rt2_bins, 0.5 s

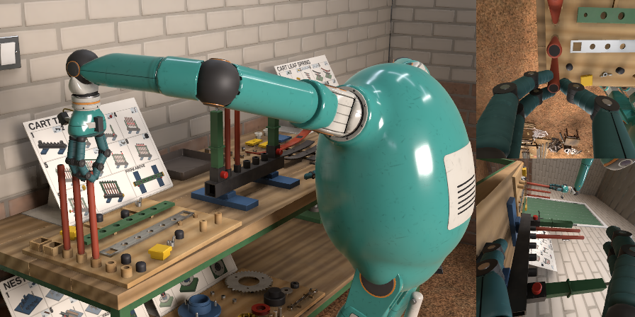R 287 -174 962, 23 95 21, -23 -16 96, 126, tips 0 -75 146, 12 74 147, -12 74 147. L 390 615 1078, 0 0 -100, 2 -100 0, 3, tips 0 12 144, 12 -11 146, -12 -6 146. Base. Camera -721 1568 1523, 58 -77 -28, -80 -60 -1

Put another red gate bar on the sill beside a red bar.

0 128 128 128 128 128 128 0 128 128 128 128 128 128 128 128 128 128 128 137 128 128 128 255 128 126 127 128 131 127 128 129 127 128 128 128
